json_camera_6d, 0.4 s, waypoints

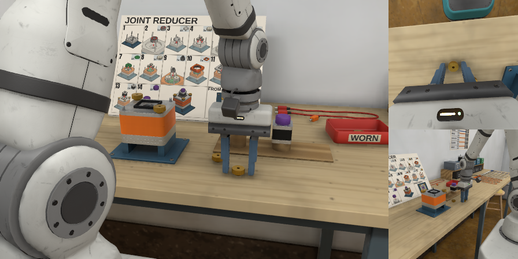R 85 71 711, 1 94 35, -98 -7 21, 37. Base. Camera 334, -1 -94 -35
{"arm": {"position": [0.085, 0.071, 0.711], "rotation": [-0.220, 0.342, -0.913, -0.976, -0.068, 0.209], "gripper": 0.037}, "base": [0.000, 0.000, 0.000]}

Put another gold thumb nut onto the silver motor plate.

{"arm": {"position": [0.085, 0.071, 0.711], "rotation": [-0.228, 0.342, -0.912, -0.974, -0.071, 0.217], "gripper": 0.034}, "base": [0.000, 0.000, 0.000]}
